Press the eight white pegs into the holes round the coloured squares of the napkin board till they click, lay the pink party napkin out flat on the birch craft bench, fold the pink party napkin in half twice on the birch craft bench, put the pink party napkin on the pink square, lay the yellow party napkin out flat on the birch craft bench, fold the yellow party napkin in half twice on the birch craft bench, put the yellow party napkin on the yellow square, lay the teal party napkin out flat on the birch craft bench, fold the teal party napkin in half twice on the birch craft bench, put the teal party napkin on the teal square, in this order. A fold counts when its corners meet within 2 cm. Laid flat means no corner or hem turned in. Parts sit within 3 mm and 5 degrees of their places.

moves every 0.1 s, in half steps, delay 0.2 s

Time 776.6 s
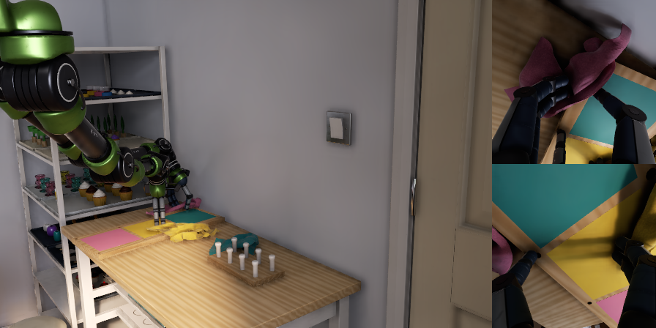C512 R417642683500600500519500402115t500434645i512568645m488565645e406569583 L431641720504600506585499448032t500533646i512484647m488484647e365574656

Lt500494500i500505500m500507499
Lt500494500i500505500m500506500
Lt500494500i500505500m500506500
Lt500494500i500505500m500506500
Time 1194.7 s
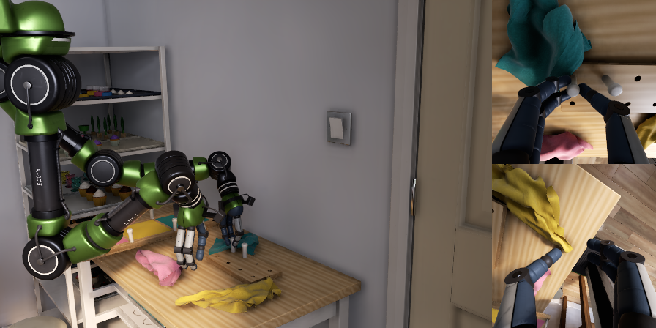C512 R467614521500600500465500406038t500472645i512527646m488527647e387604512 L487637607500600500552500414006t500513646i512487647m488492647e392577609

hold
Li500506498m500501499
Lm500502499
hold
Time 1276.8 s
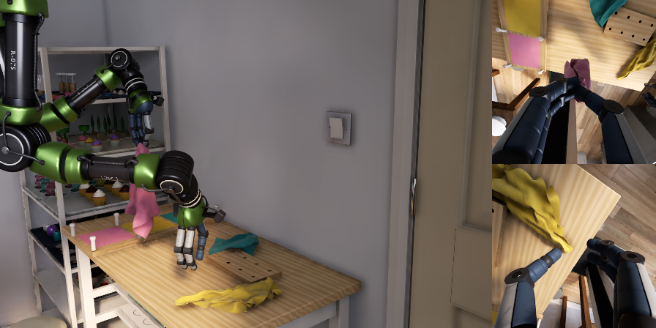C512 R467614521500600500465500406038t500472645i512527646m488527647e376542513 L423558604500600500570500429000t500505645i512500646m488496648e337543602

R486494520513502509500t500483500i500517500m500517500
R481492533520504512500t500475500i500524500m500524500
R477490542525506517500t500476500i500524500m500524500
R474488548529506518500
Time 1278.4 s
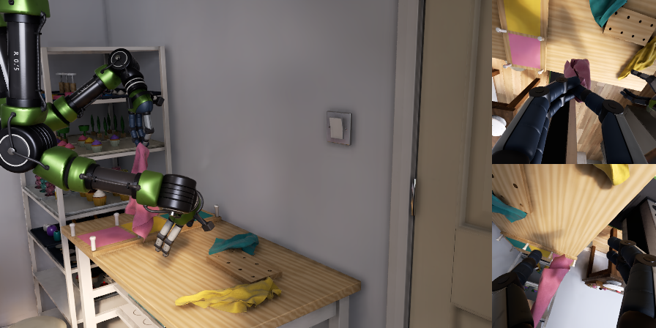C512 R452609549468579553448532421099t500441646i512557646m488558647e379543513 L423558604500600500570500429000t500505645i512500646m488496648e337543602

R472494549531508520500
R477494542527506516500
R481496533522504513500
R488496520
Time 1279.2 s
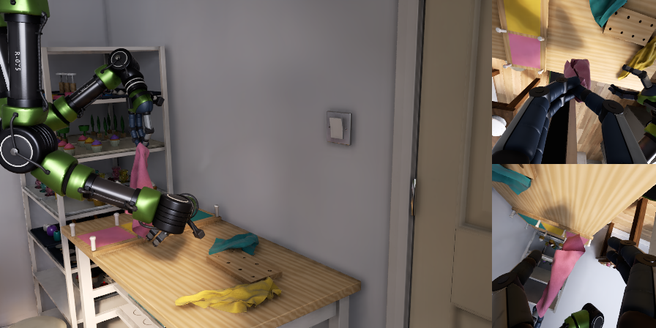C512 R446607561461558572438541433099t500441646i512557646m488558647e380543512 L423558604500600500570500429000t500505645i512500646m488496648e337543602

L498498498505508493500
L497498495507514487500
L497500493509518485500
L498500491509520484500
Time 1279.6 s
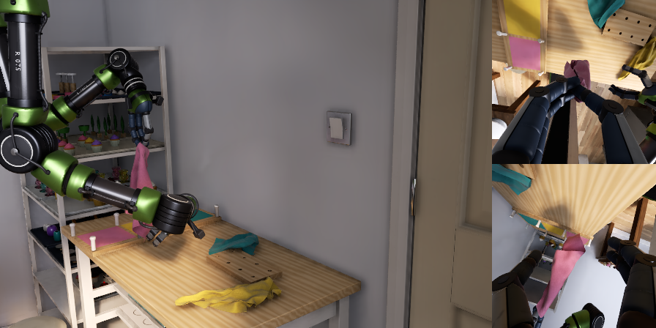C512 R446607561461557572438541433099t500441646i512557646m488558647e380543512 L423557604502600501568499427000t500505645i512500646m488496648e336543602

L500500492510522482500
L500502492510522482500
L500502492510522482500
L500500492510522482500
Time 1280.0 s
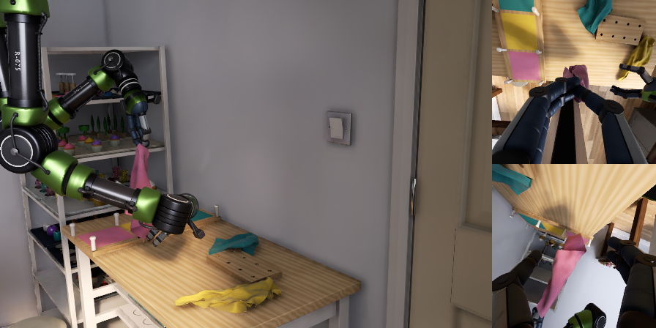C512 R446607561461557572438541433099t500441646i512557646m488558647e380543512 L424558603512599506559498419000t500505645i512500646m488496648e332544601

L498500491510522482500
L498500491510522482500
L496500491510522482500
L498500491510520482500
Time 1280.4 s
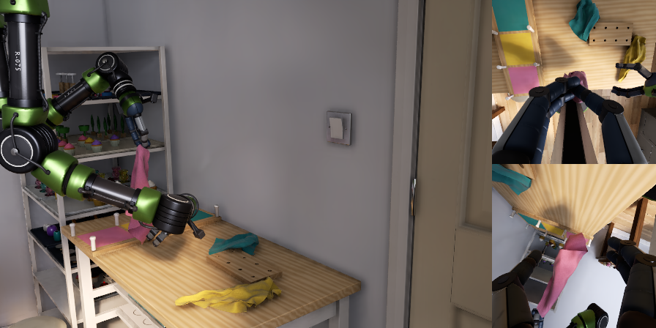C512 R446607561461558572438541433099t500441646i512557646m488558647e380543512 L424558602524597510548497412000t500504645i512500646m488496648e328544600

L498502491510520482500
L498502491510522482500
L498502489509522484500
L498502489509522484500
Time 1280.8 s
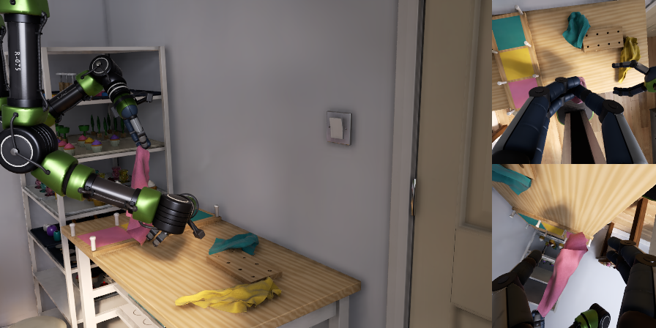C512 R446607561461558572438541433099t500441646i512557646m488558647e380543512 L425558600535593512537498407000t500504645i512500646m488496648e322544599

L498502489507522483500
L498502491503522482500
L497500493500522482500
L497500493498524481500
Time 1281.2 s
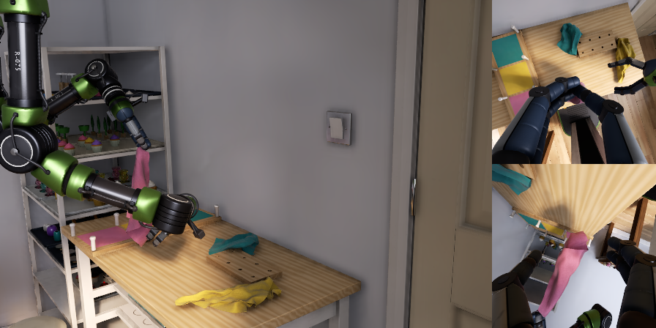C512 R446607561461558572438541433099t500441646i512557646m488558647e380543512 L425559599545589511524500403000t500504645i512500646m488496648e318544598

L497500493497524483500
L499500494497524483500
L499500494497524483500
L497502493497524483500
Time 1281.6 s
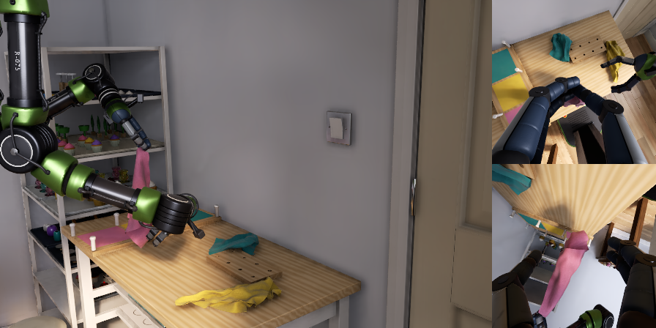C512 R446607561461558572438541433099t500441646i512557646m488558647e380543512 L425559598555583503511497401000t500504645i512500646m488496648e314543597

L497500493497524483500
L498500491499524484500
L498500491499524484500
L498500491497526483500
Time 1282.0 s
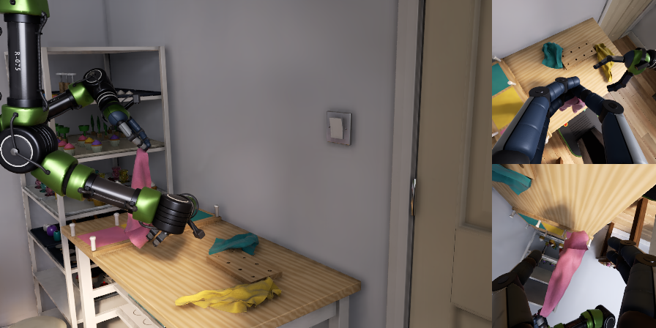C512 R446607561461558572438541433099t500441646i512557646m488558647e380543512 L425559596563578494496495400000t500504645i512500646m488496648e312543596

L499500494497524483500
L499500494497524483500
L499500494497524483500
L500500492497524483500
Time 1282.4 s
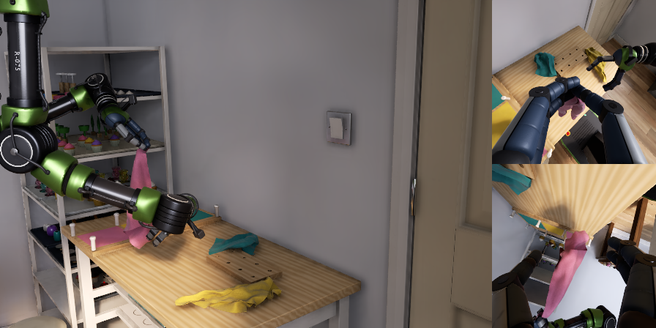C512 R446607561461558572438541433099t500441646i512557646m488558647e380543512 L426559595568571484482495402000t500504645i512500646m488496648e312543595

L500500492497524483500
L500500492497524483500
L500500492499526484500
L499500494499524484500
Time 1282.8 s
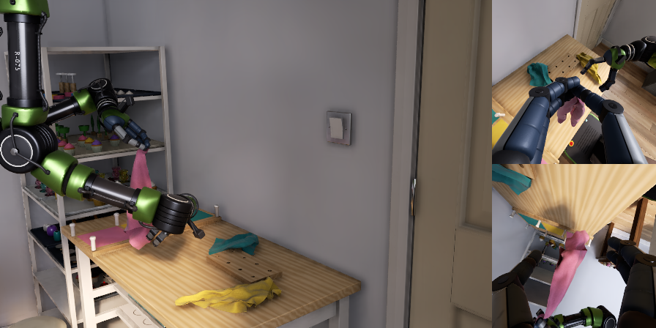C512 R446607561461558572438541433099t500441646i512557646m488558647e380543512 L426559594572564473468496405000t500504645i512500646m488496648e313543594

L500500492497524483500
L499500494496520487500
L499500494498516489500
L498500498499510494500
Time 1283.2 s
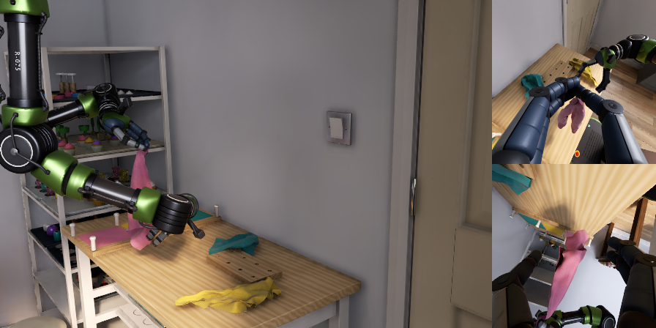C512 R446607561461558572438541433099t500441646i512557646m488558647e380543512 L426559592573556462454499411000t500504645i512500646m488496648e315543595

hold
hold
hold
hold
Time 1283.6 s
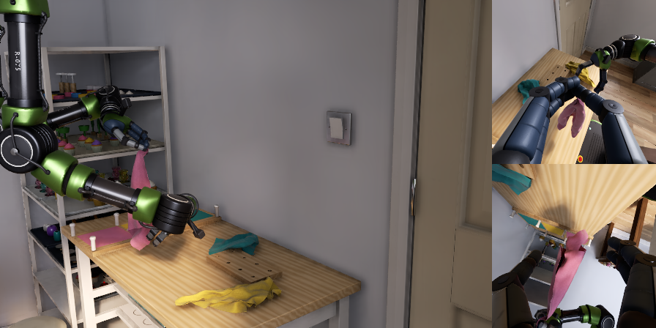C512 R446607561461558572438541433099t500441646i512557646m488558647e380543512 L426559592573553457449500414000t500504645i512500646m488496648e317543595

hold
hold
hold
hold
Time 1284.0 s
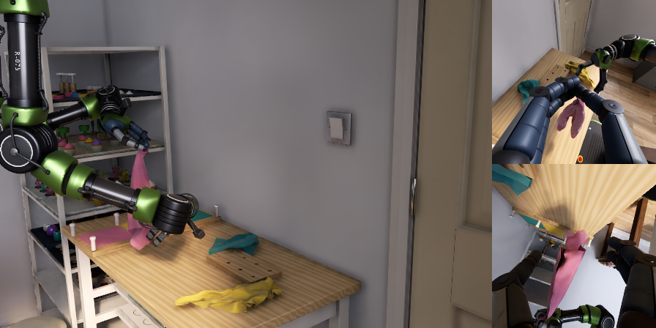C512 R446607561461558572438541433099t500441646i512557646m488558647e380543512 L426559592573554457449500414000t500504645i512500646m488496648e317543595

hold
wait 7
R496502507503502507500t500504500i500495500m500496500
R497504516504502513500t500512500i500487500m500489500
R495508526504502521500m500489500
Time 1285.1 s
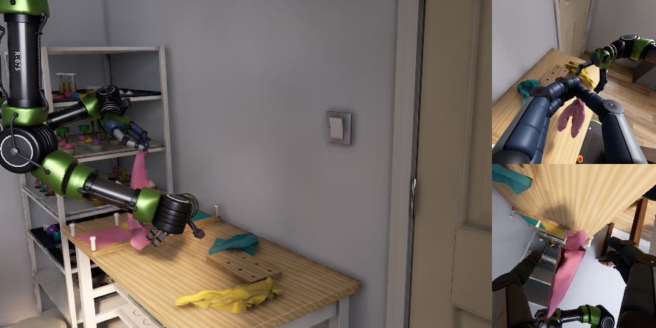C512 R446607561461558572438541433099t500441646i512557646m488558647e380543512 L426559592573554457449500414000t500504645i512500646m488496648e317543595

R494510531505504525500t500511500i500488500m500489500
R493512535506504530500t500512500i500488500m500489500
R495512538508504530500t500512500i500488500m500488500
R497512538508504530500t500512500i500488500m500488500
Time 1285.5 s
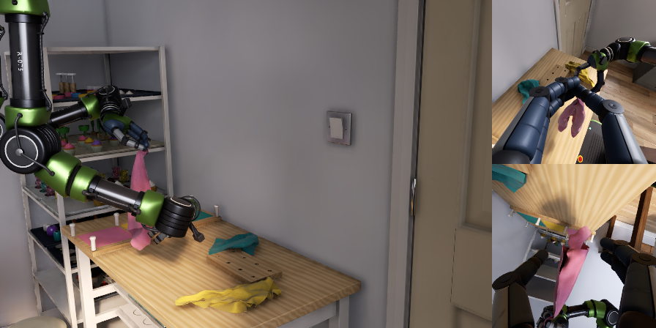C512 R445608565456552573433536435077t500453646i512545646m488547647e383543511 L426559592573554457449500414000t500504645i512500646m488496648e317543595

R495512538508504530500t500511500i500490500m500488500
R495512538508506530500t500505500i500495500m500495500
R495514538506506530500t500504500i500496500m500495500
R495514536506504530500t500504499i500497500m500497499
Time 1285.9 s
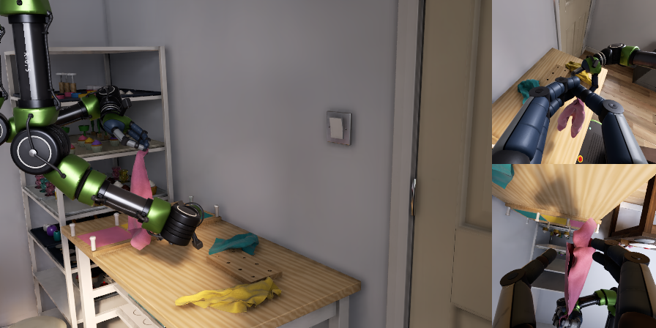C512 R445610571449540577426526438049t500466646i512532647m488534647e389544511 L426559592573554457449500414000t500504645i512500646m488496648e317543595

R495512534506504530500t500511497i500492498m500492498
R494510529505504525500t500504499i500498499m500497499
R496508522504504519500t500498500i500501500m500500501
R496506511m500502501
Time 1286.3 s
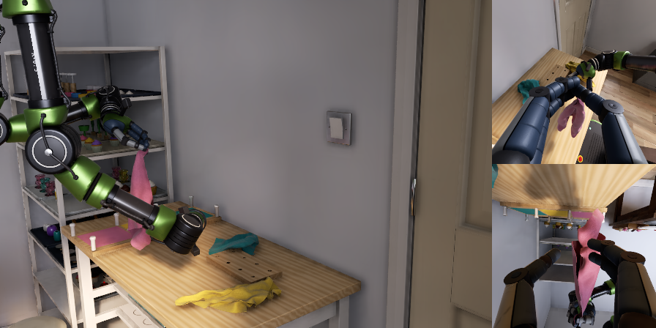C512 R444612578445527579421515440038t500473645i512527646m488528646e396544512 L426559592573554457449500414000t500504645i512500646m488496648e317543595

R497502505t500496501
R498500502500500502500
hold
hold
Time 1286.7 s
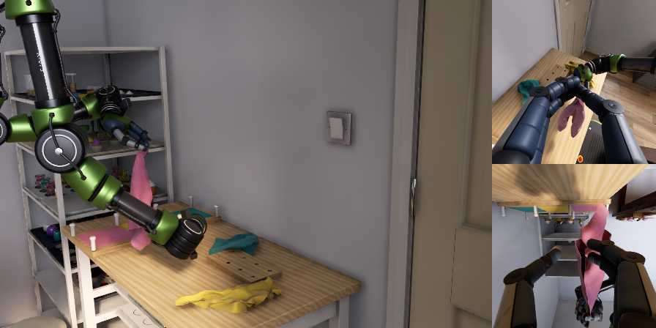C512 R444614581445521581419509442039t500471645i512528646m488528647e399544513 L426559592573554457449500414000t500504645i512500646m488496648e317543595

hold
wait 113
R499496506500494500500t500503500i500497500m500497500
R501494515498488498500t500505500i500496500m500495500
R505490525496480497500
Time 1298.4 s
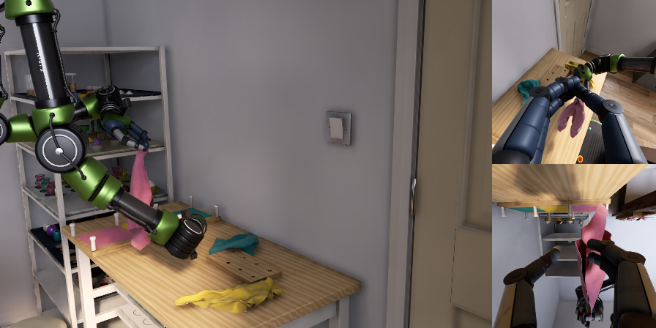C512 R444614581444521580419508442040t500471645i512528646m488528647e399544513 L426559592573554457449500414000t500504645i512500646m488496648e317543595

R508486532495474497500t500505500i500496500m500495500
R508484534493470496500t500502500i500499500m500498500
R506484534493470496500t500513496i500490498m500490497
R502486533493470496500t500503499i500498500m500498499
